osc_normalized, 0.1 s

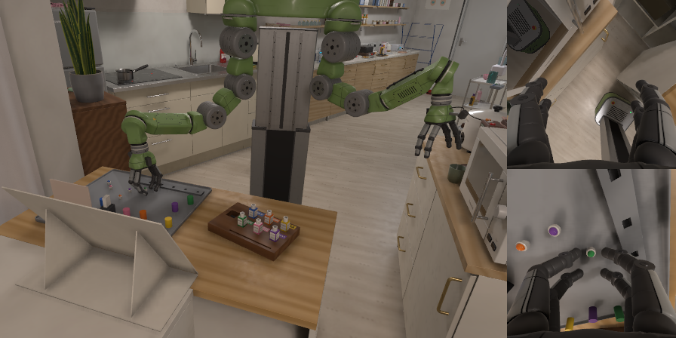R 372 -503 24, 8 11 -99, -77 63 1, 29, tips 19 -22 146, 18 22 146, -18 22 146, -18 -21 146. L 391 509 254, 15 15 -98, 46 -89 -6, 126, tips 18 74 147, 18 -74 147, -18 -74 147, -18 74 147. Base. Camera 1491 -75 672, -90 -3 -43, -5 100 4

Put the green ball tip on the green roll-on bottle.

[0.002, 0.000, -0.002, 0.000, 0.000, 0.000, 0.62, 0.000, 0.012, 0.000, 0.000, -0.012, 0.000, 0.000, -0.017, 0.000, 0.000, 0.013, 0.000, 0.000, 0.000, 0.000, 0.000, 0.000, 0.000, -1.00, 0.000, 0.000, 0.000, 0.000, 0.000, 0.000, 0.000, 0.000, 0.000, 0.000, 0.000, 0.000, 0.000, 0.000, 0.000]
